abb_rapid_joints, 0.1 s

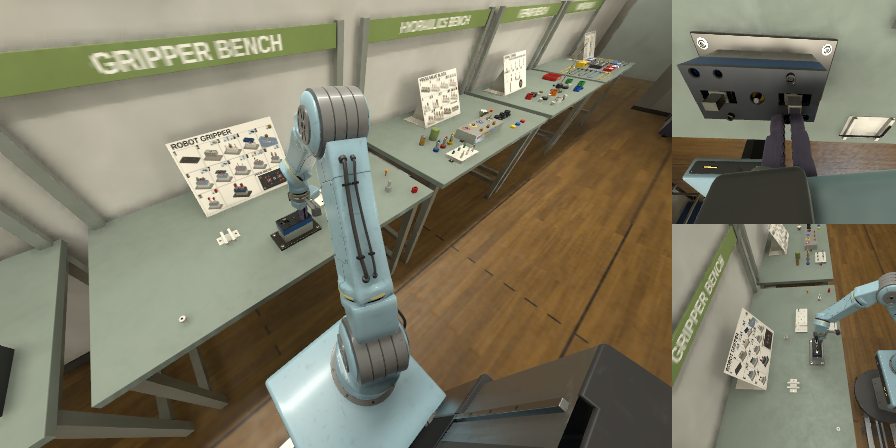R joints 22 32 9 109 -19 46 -35, 526 -127 97, 0 0 -100, 25 -97 0, 7. Torso joints 458. Base. Camera 3 135 666, 54 -42 -73, -62 -78 0
MoveAbsJ [22.2,32.1,9.2,108.5,-19.4,46.4,-35.2], vmax, fine, tool0;
g_MoveTo 6.9;
Set_torso [458.2];
Set_base [0.0,0.0,0.0];

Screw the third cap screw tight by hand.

MoveAbsJ [16.0,32.0,1.1,108.2,-12.7,46.1,-11.4], vmax, fine, tool0;
g_MoveTo 0.0;
